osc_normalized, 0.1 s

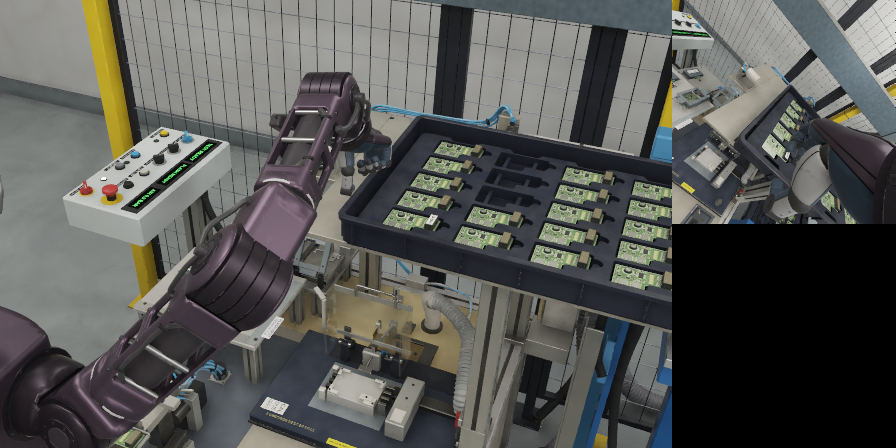R 480 -347 651, 0 -7 -100, 100 0 0, 24, tips 13 14 91, 14 65 91, 5 37 63, -8 34 56, -18 33 50. Camera -359 -694 1212, 75 34 -57, 41 -91 0

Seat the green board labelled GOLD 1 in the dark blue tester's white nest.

[0.107, -0.077, -0.051, -0.014, 0.004, 0.008, 0.38, 0.000, 0.000, 0.000, 0.000, 0.000, 0.000, 0.000, 0.000, 0.000, 0.000, 0.000, 0.000, 0.000, 0.000, 0.000]
